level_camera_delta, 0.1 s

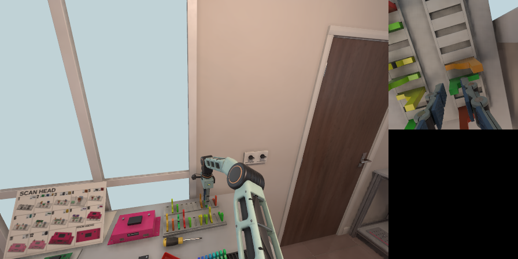R 78 677 693, 0 100 -1, -18 1 98, 27. Base. Camera 757, 0 28 96, 100 0 0

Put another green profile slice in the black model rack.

R500504500501499500500
